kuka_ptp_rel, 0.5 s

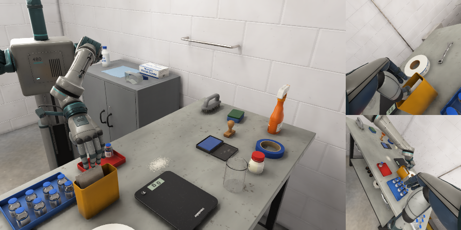R joints 147 72 61 103 -33 -89 13, 490 -250 324, 0 0 -100, 71 70 0, 93, tips 15 -10 122, 21 103 119, 4 105 123, -13 105 119, -28 101 98. L joints 110 -8 33 37 98 46 -136, 798 16 158, 23 3 -97, -97 -10 -23, 16, tips 15 -32 122, 21 -63 123, 4 -63 123, -13 -64 120, -28 -66 108. Torso joints 843. Camera 1396 -60 591, -77 45 -45, 50 87 2

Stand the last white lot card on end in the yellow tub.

R: PTP_REL {A1 -0.06, A2 -0.18, A3 0.01, A4 -0.21, A5 0.09, A6 0.00, A7 -0.06}
L: PTP_REL {A1 21.10, A2 12.04, A3 -5.56, A4 32.85, A5 -2.93, A6 -8.33, A7 13.69}
L: GRIP(35.6)
L: SET_thumb({thumb_x -0.1, thumb_y 10.1, thumb_z 0.1})
L: SET_index({index_x 0.0, index_y -10.8, index_z 0.8})
L: SET_middle({middle_x 0.0, middle_y -10.5, middle_z 0.1})
L: SET_ring({ring_x 0.0, ring_y -10.3, ring_z 0.0})
L: SET_little({little_x 0.7, little_y -10.7, little_z -1.1})
